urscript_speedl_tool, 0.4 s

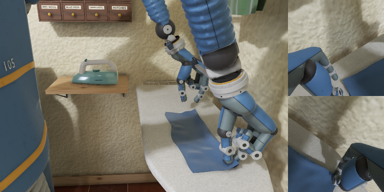R 247 382 545, -21 98 -3, 97 21 11, 0, tips 26 74 196, 29 98 199, 11 72 101, -18 69 90. L 210 346 937, -7 100 -1, -99 -8 -10, 14, tips 26 -46 198, 28 -103 200, 11 -70 119, -18 -65 107. Camera 1299, 0 34 94, 100 -1 0

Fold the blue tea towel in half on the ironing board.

speedl(in_tool([0.000, 0.002, 0.001, 0.00, 0.00, 0.00]), a=5) # right
rq_move(254) # right
set_thumb([0.000, 0.000, 0.000]) # right
set_index([0.000, 0.000, 0.000]) # right
set_middle([0.000, 0.000, 0.000]) # right
set_ring([0.000, 0.000, 0.000]) # right
speedl(in_tool([0.004, 0.006, -0.004, 0.02, 0.00, 0.00]), a=5) # left
rq_move(232) # left
set_thumb([0.000, 0.000, 0.000]) # left
set_index([0.000, 0.000, 0.000]) # left
set_middle([0.000, 0.000, 0.000]) # left
set_ring([0.000, 0.000, 0.000]) # left
